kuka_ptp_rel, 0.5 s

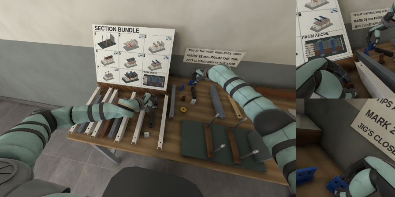R joints 66 27 -47 43 76 -46 22, 709 -141 32, 6 23 -97, 97 22 11, 16, tips 12 25 105, 18 54 105, 4 53 105. L joints 42 47 -60 113 22 -54 118, 491 58 33, 17 -60 -78, -98 -9 -14, 16, tips 13 -25 105, 18 -53 105, 3 -54 105. Torso joints 265. Base. Head 12 46. Camera 125 16 545, 60 14 -79, 20 -98 -2

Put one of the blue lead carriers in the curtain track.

R: PTP_REL {A1 -0.10, A2 0.12, A3 -0.02, A4 0.26, A5 -0.08, A6 -0.04, A7 0.17}
R: GRIP(0.0)
R: SET_thumb({thumb_x 0.0, thumb_y 7.8, thumb_z 0.1})
R: SET_index({index_x 0.0, index_y -7.5, index_z 0.2})
R: SET_middle({middle_x 0.0, middle_y -7.7, middle_z 0.1})
L: GRIP(0.0)
L: SET_thumb({thumb_x -0.3, thumb_y -6.5, thumb_z -0.3})
L: SET_index({index_x 0.0, index_y 7.4, index_z 0.2})
L: SET_middle({middle_x 0.0, middle_y 7.0, middle_z 0.1})
